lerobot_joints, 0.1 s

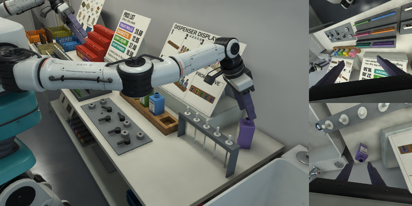R joints 89 61 -82 46 -107 71 -153, 589 -671 976, 33 -29 -90, 64 76 -1, 56. L joints 91 55 -73 91 -68 75 -163, 540 174 1090, 21 -60 -77, 41 77 -48, 128. Torso joints 365. Base. Camera -177 -895 1445, 66 55 -51, 64 -77 0
{"right_j1.pos": 88.7, "right_j2.pos": 60.7, "right_j3.pos": -82.4, "right_j4.pos": 46.3, "right_j5.pos": -106.8, "right_j6.pos": 71.0, "right_j7.pos": -153.1, "right_grip.pos": 43, "left_j1.pos": 90.9, "left_j2.pos": 54.7, "left_j3.pos": -72.9, "left_j4.pos": 91.4, "left_j5.pos": -67.8, "left_j6.pos": 74.6, "left_j7.pos": -163.5, "left_grip.pos": 100, "t1.pos": 365.2, "forward.pos": 0.0, "left.pos": 0.0, "turn_left.pos": 0.0}

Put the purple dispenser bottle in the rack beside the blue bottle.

{"right_j1.pos": 88.1, "right_j2.pos": 60.7, "right_j3.pos": -82.1, "right_j4.pos": 45.9, "right_j5.pos": -106.3, "right_j6.pos": 70.2, "right_j7.pos": -153.2, "right_grip.pos": 49, "left_j1.pos": 90.9, "left_j2.pos": 54.7, "left_j3.pos": -72.9, "left_j4.pos": 91.4, "left_j5.pos": -67.8, "left_j6.pos": 74.6, "left_j7.pos": -163.4, "left_grip.pos": 100, "t1.pos": 365.2, "forward.pos": -0.1, "left.pos": 0.1, "turn_left.pos": 0.0}
